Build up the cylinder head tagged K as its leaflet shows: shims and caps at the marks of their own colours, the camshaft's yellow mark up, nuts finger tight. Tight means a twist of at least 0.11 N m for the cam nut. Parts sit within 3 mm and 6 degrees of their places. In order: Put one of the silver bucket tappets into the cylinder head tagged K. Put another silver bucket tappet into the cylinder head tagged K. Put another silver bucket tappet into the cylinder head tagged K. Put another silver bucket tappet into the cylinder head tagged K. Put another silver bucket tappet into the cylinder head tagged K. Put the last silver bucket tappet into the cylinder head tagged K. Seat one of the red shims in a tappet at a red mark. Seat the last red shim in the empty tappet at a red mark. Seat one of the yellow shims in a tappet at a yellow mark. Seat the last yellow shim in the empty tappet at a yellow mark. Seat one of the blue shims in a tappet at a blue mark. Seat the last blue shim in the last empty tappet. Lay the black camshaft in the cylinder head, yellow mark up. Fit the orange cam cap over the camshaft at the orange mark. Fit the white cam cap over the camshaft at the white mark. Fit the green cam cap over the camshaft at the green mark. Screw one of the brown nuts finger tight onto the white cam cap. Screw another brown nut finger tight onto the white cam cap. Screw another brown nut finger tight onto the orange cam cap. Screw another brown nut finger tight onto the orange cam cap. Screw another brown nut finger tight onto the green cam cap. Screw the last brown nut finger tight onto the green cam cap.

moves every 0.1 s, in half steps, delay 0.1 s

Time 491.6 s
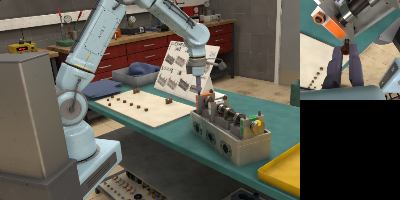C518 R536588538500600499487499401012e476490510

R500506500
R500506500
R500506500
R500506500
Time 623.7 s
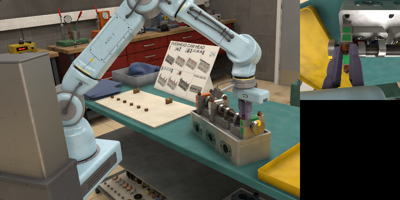C518 R561592473500600500455500589012e494500495

R502498501500554500500
R502498501500554500500
R502498501500554500500
R502498501500552500500
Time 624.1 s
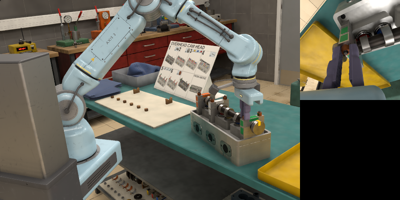C518 R562592473500600500494500600012e495502499

R503498500500554500500
R501498498500554500500
R501498498499554502500
R501498498499554502500
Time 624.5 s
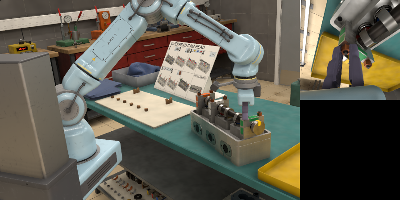C518 R562592473500600500535500594012e496504504

R501498498500554500500
R501498498500554500500
R501498498500554500500
R501498498500554500500
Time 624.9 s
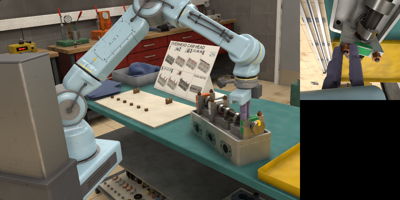C518 R563592473500600500570500572012e497507508

R501498498500554500500e507518526
R501498498500552500500
R501498498500554500500
R501498498500554500500
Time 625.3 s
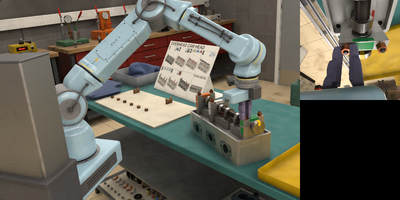C518 R563592472500600500592500538012e499511513

R500498497500554500500
R500498497500554500500
R500498497500554500500
R500498497500554500500
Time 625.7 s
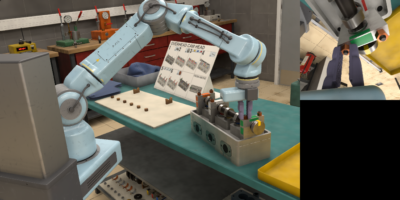C518 R563592472500600500600500498012e500515517

R498498499500552500500
R498498499500554500500
R498498499500556500500
R498498499500554500500e508528522
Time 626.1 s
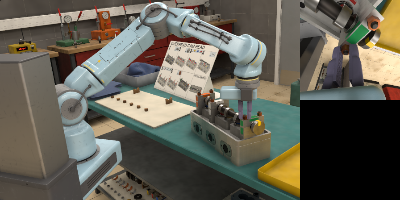C518 R563592471500600500591500458012e502519520

R498498499500554500500
R498498499500554500500
R498498499500554500500
R498498499500552500500
